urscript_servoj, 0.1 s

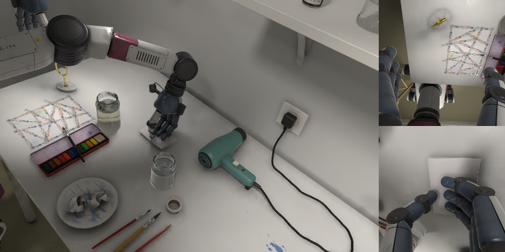R joints 122 -1 -62 45 -129 92 141, 676 -436 765, -39 -1 -92, 92 2 -39, 8, tips 0 -16 145, 23 8 145, 0 10 146, -23 10 146. L joints 147 7 84 94 119 86 -6, 528 -57 972, 0 0 -100, 0 -100 0, 126, tips 0 76 145, 23 -74 147, 0 -74 147, -23 -74 147. Torso joints 67. Camera 174 -947 1481, 58 45 -68, 69 -71 13
servoj([2.1305, -0.0227, -1.0806, 0.7883, -2.2451, 1.6016, 2.4679]) # right
rq_move(238) # right
set_thumb([0.000, -0.016, 0.145]) # right
set_index([0.023, 0.008, 0.145]) # right
set_middle([0.000, 0.010, 0.146]) # right
set_ring([-0.023, 0.010, 0.146]) # right
servoj([2.5732, 0.1305, 1.4609, 1.6410, 2.0853, 1.5030, -0.1061]) # left
rq_move(0) # left
set_thumb([0.000, 0.076, 0.145]) # left
set_index([0.023, -0.074, 0.147]) # left
set_middle([0.000, -0.074, 0.147]) # left
set_ring([-0.023, -0.074, 0.147]) # left
set_torso([0.067])

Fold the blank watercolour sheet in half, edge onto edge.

servoj([2.0445, 0.1011, -1.0750, 0.4791, -2.2627, 1.7742, 2.5912]) # right
rq_move(246) # right
set_thumb([0.000, -0.011, 0.144]) # right
set_index([0.023, 0.010, 0.146]) # right
servoj([2.5738, 0.1295, 1.4612, 1.6392, 2.0864, 1.5048, -0.1066]) # left
